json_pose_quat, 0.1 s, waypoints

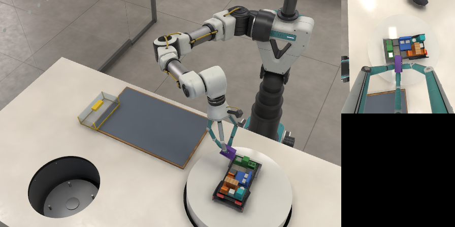R 632 -71 199, 14 26 -96, 75 -65 -6, 18, tips 0 -15 199, 14 8 199, -12 7 199. Base. Camera 1506 116 1374, -61 -28 -75, -39 92 -3
{"arm": {"position": [0.632, -0.071, 0.199], "rotation": [0.090, -0.902, -0.406, -0.120], "gripper": 0.018, "thumb": [0.000, -0.015, 0.199], "index": [0.014, 0.008, 0.199], "middle": [-0.012, 0.007, 0.199]}, "base": [0.000, 0.000, 0.000]}

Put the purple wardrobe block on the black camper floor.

{"arm": {"position": [0.645, -0.026, 0.196], "rotation": [0.147, -0.876, -0.448, -0.106], "gripper": 0.003, "thumb": [0.000, -0.012, 0.198], "index": [0.010, 0.004, 0.197], "middle": [-0.010, 0.005, 0.198]}, "base": [0.000, -0.001, 0.000]}
